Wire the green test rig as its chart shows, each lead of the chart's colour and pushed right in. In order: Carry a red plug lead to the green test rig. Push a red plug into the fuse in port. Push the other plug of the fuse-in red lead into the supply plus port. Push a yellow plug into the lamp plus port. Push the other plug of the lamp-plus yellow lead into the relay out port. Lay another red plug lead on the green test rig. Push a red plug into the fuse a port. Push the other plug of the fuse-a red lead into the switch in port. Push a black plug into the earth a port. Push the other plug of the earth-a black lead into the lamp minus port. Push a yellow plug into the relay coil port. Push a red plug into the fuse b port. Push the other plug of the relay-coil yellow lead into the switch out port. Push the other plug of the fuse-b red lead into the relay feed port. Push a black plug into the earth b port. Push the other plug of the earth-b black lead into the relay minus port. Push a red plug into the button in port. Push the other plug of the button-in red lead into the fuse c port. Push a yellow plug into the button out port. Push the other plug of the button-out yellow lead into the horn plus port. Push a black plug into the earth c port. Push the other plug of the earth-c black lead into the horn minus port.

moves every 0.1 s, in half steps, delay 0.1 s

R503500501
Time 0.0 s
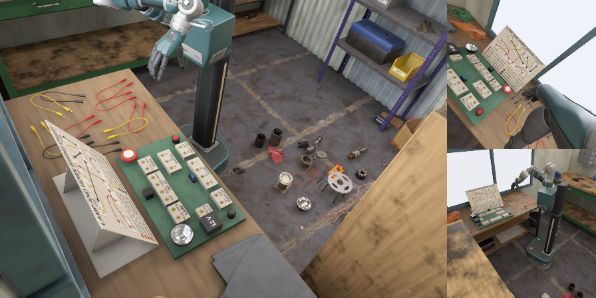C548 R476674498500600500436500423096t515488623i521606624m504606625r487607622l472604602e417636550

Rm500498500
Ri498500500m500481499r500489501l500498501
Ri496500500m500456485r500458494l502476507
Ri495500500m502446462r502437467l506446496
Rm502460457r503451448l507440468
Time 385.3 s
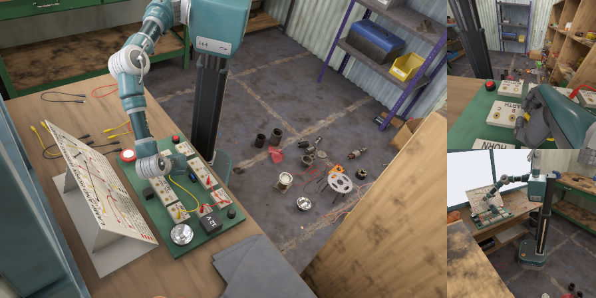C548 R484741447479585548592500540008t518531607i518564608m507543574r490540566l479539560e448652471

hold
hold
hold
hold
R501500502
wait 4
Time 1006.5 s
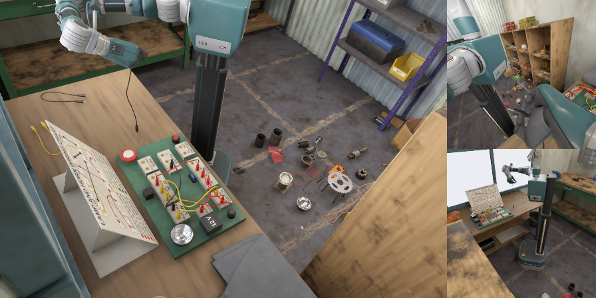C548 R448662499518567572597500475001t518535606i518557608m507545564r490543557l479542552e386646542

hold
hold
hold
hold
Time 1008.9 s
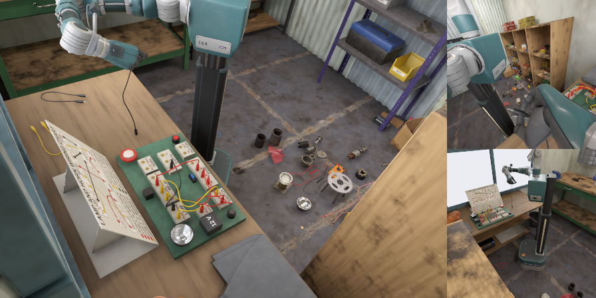C548 R447664499519567572597500475001t518535606i518557608m507545564r490543557l479542552e386647542

R505504502
hold
hold
R503500501
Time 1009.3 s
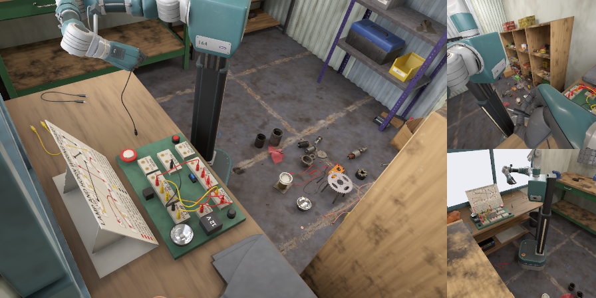C548 R448665499518567572597500475001t518535606i518557608m507545564r490543557l479542552e386647542

hold
hold
hold
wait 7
R507502496498500501500t501505498i501495497
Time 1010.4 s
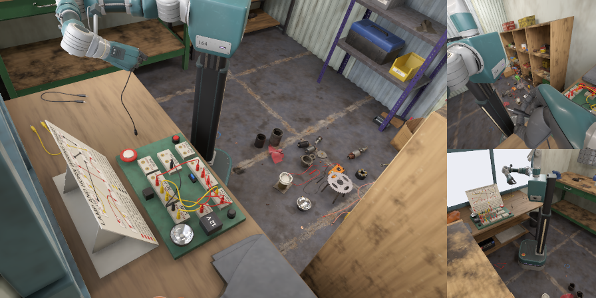C548 R448665499518567572597500475001t518535606i518557608m507545564r490543557l479542552e386647542

R514504487496500501500r500500499e502500487
R527508474494500502500m500500499l500500499
R536512464494500502500
R540518461492500503500
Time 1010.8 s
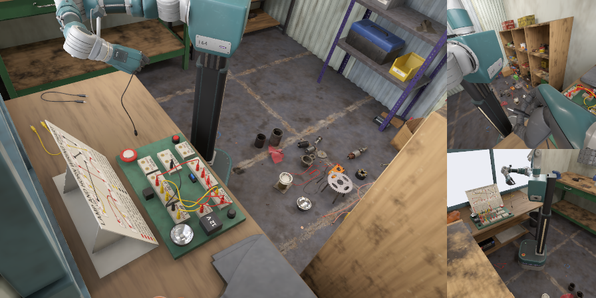C548 R451666495518569570597500475001t518535607i519556608m507545563r490543557l478542551e387647539

R540522463490500501500
R540528469486502503500e507506472
R537534473482502504500
R536538475479502505500t500506497i501494497
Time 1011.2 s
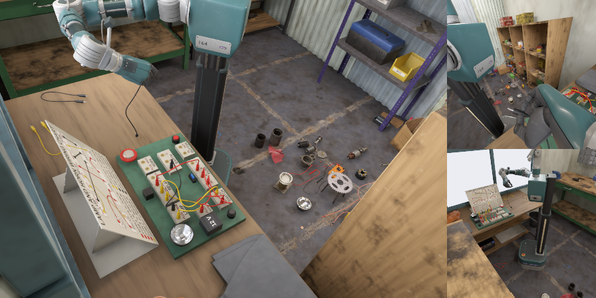C548 R459672487517574565597500475001t518535607i519556608m507545563r490543556l478542551e389650530

R534542476477502506500t500505497i501495497r500500499
R532546476477502506500
R530548477477502508500t500507497i501493497
R531544479473502507500t501508496i502493496
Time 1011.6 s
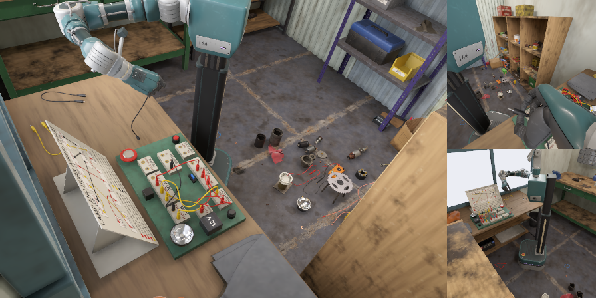C548 R466683480514585551596500474001t518535606i519556608m507545563r490543556l478542551e390653526

R531540479471502508500t501509496i502492495
R528540482467502509500t501510495i502490494
R525542481465502510500t501511494e498500505
R523540482463504510500
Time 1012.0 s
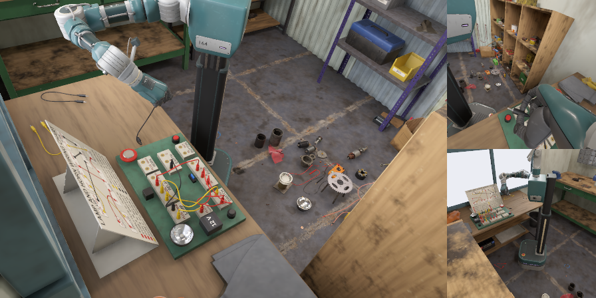C548 R470691475509594534596500473000t519535606i519556608m507545563r490543556l478542551e391654525

R524536483463504510500
R523536486463502510500
R520536485463502510500
R518536485463502510500
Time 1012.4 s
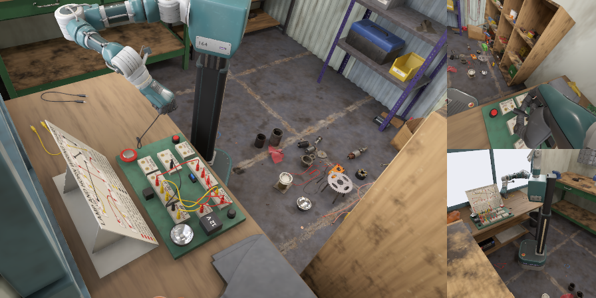C548 R475700470501600506596500471000t519536606i519556608m507545563r490543556l478542551e391656527

R518534485463502510500
R519532487464502512500
R518532490464502512500
R516532490463502510500
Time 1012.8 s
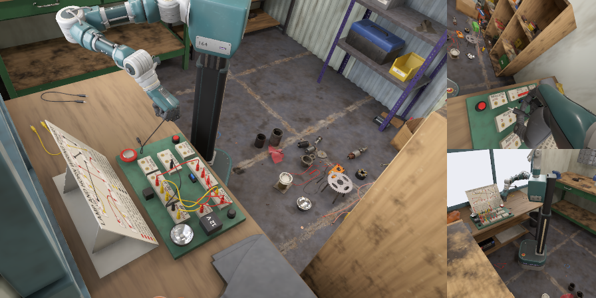C548 R478707466493598481595501469000t519536606i519556608m507545563r490543556l478542551e391659528

R511532490463500510500t501509495
R509530489464500512500t500508496i501491495
R508530487464500512500t500507497i501492496
R507530485464502512500t500506497i501494496
